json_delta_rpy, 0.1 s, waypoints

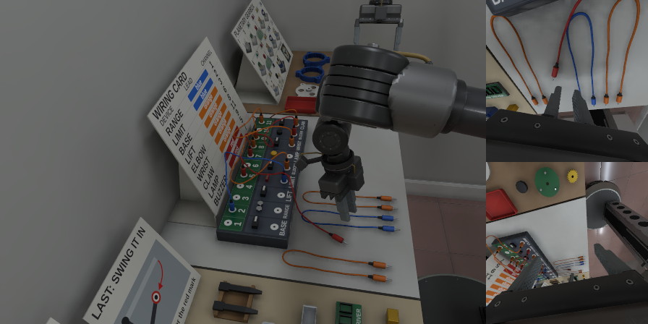R 381 -392 244, 0 42 -91, -100 0 0, 100. L 429 108 70, -24 11 -96, -42 -91 0, 22. Base. Camera 469 762 739, 23 -75 -63, -97 -23 -8

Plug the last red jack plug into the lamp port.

{"right": {"position": {"x": 0.4, "y": -0.1, "z": -0.4}, "rotation": {"roll": -0.5, "pitch": 0.0, "yaw": 0.7}}, "left": {"position": {"x": 3.7, "y": 6.0, "z": -5.0}, "rotation": {"roll": 1.5, "pitch": 3.3, "yaw": -1.0}}, "base": {"forward": 0.1, "left": 0.0, "turn_left": -0.1}}
